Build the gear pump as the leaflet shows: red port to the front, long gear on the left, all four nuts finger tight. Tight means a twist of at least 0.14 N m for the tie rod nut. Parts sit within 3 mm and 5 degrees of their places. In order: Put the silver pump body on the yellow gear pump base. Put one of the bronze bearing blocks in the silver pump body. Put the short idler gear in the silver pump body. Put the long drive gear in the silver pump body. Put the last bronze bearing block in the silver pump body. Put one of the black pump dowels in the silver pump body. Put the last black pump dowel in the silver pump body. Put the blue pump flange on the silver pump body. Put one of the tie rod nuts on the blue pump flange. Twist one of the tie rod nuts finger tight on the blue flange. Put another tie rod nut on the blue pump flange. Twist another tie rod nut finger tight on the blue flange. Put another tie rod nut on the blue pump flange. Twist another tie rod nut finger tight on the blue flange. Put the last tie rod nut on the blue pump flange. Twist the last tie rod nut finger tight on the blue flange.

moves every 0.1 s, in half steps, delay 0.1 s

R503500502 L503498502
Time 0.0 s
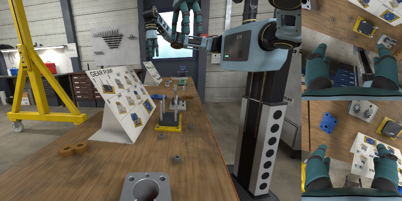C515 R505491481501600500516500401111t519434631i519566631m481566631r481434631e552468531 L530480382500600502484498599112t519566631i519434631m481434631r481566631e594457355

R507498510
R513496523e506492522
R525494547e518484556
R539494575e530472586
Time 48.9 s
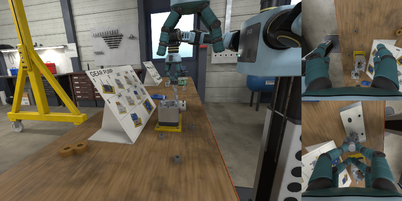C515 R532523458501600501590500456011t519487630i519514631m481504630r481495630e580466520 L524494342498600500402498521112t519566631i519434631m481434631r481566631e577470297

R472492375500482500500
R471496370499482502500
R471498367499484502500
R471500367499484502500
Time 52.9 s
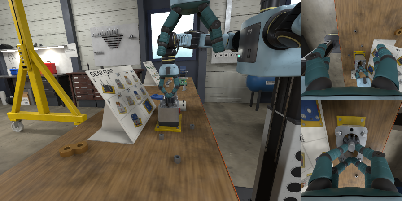C515 R520536410502600500598498483011t519486630i519513631m481504630r481495630e561475474 L524494342498600500402498521112t519566631i519434631m481434631r481566631e577470297

R504504501
hold
hold
hold
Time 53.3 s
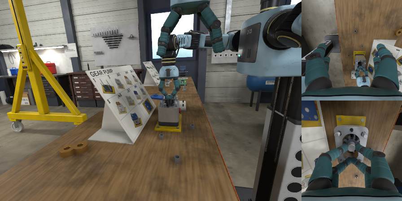C515 R521538410502600500598498483011t519486630i519513631m481504630r481495630e561475474 L524494342498600500402498521112t519566631i519434631m481434631r481566631e577470297

R504508501
R504518501
R506524502
R505522504
R504520505
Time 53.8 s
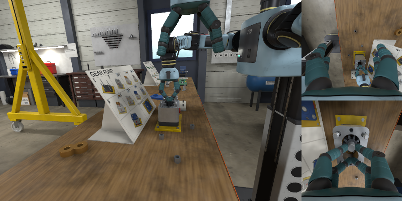C515 R521541410502600500598498483011t519486630i519513631m481504630r481495630e561477474 L524494342498600500402498521112t519566631i519434631m481434631r481566631e577470297

R502516504
hold
R503502502
hold
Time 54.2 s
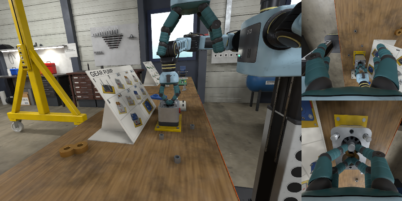C515 R521544410502600500598498483011t519486631i519513631m481504630r481495630e561478474 L524494342498600500402498521112t519566631i519434631m481434631r481566631e577470297

hold
R503498502t500511496i500481491m500484491r500516491
Rt500501500i500501500m500499500r500499500
Rt500498500i500502500m500502500r500498500
Rt500496500i500504500m500504500r500496500
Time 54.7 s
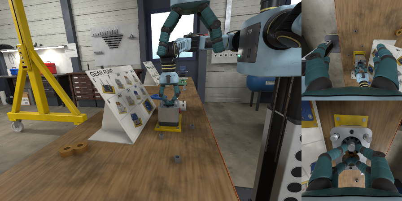C515 R521544410502600500598498483014t519485631i519515631m481505630r481493630e561478474 L524494342498600500402498521112t519566631i519434631m481434631r481566631e577470297

Rt500493500i500506500m500512500r500489500
Rt500496500i500504500m500512500
Ri500503500m500511501r500491501
Rr500495500
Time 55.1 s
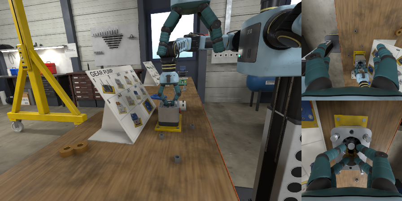C515 R521544410502600500598498483022t519480631i519518631m481515631r481484631e561478474 L524494342498600500402498521112t519566631i519434631m481434631r481566631e577470297

Ri500502500
Ri500502500m500504500r500498500
R504496501m500505500
R504488501i500502501m500505501
R504476501m500505501
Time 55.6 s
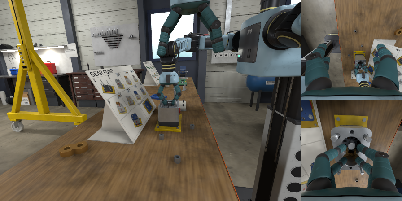C515 R521544410502600500598498483023t519480631i519519631m481518630r481480631e561478474 L524494342498600500402498521112t519566631i519434631m481434631r481566631e577470297

R504458501m500505501
R503446502i500499500m500501500
R502440501m500499500
R500444503m500498500
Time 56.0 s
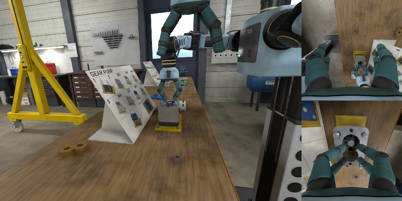C515 R521539410502600500598498483024t519480631i519521632m481522631r481480631e561476475 L524494342498600500402498521112t519566631i519434631m481434631r481566631e577470297

R500456500
R502472501
hold
R503494502
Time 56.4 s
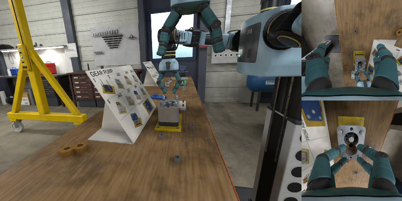C515 R520531410502600500598498483024t519480631i519520631m481521631r481480631e562472474 L524494342498600500402498521112t519566631i519434631m481434631r481566631e577470297

hold
hold
hold
R509498517500494500500t500496500i500503500m500503500r500496500
R516498538500488500500
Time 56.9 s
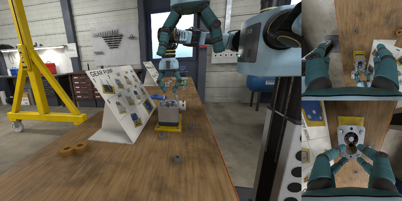C515 R521530410502600500598498483024t519480631i519520631m481520631r481480631e562472474 L524494342498600500402498521112t519566631i519434631m481434631r481566631e577470297

R528494572500476500500
R536492601499466502500
R543490621499458502500
R550490629502456501500e538486622
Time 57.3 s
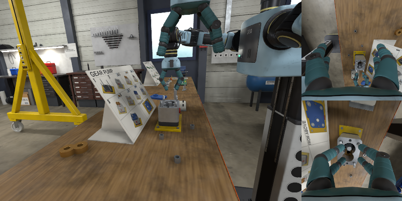C515 R524529422501600500600499497030t519476631i519523631m481523631r481476631e563471486 L524494342498600500402498521112t519566631i519434631m481434631r481566631e577470297

R552490630503460500500
R552490630503464500500
R546494621501466498500
R540502606501466498500
